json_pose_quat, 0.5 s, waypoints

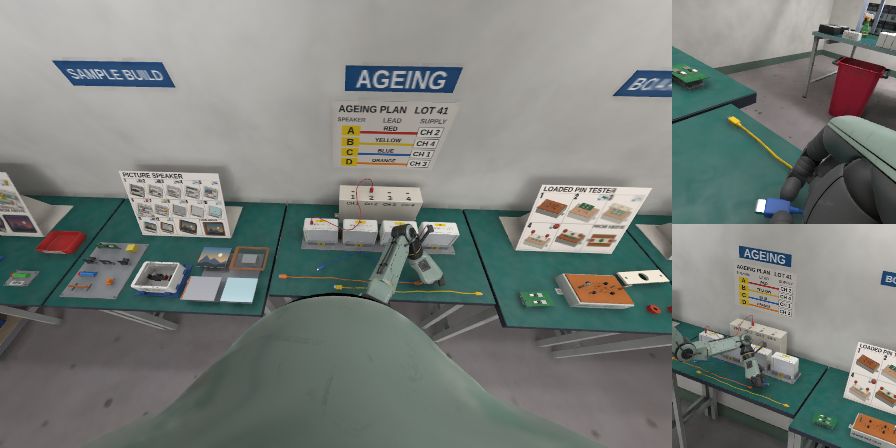R 462 -410 799, 15 -43 -89, -94 -35 1, 4, tips 23 39 129, 24 70 131, 8 53 79, -14 51 70. Base. Camera 103 -2 1676, 58 -1 -81, -2 -100 0
{"arm": {"position": [0.462, -0.410, 0.799], "rotation": [0.138, 0.800, -0.553, 0.187], "gripper": 0.004, "thumb": [0.023, 0.039, 0.129], "index": [0.024, 0.070, 0.131], "middle": [0.008, 0.053, 0.079], "ring": [-0.014, 0.051, 0.070]}, "base": [0.000, 0.000, 0.000]}

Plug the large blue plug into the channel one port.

{"arm": {"position": [0.462, -0.400, 0.827], "rotation": [0.110, 0.858, -0.472, 0.169], "gripper": 0.000, "thumb": [0.023, 0.042, 0.127], "index": [0.025, 0.066, 0.129], "middle": [0.008, 0.053, 0.081], "ring": [-0.014, 0.051, 0.071]}}
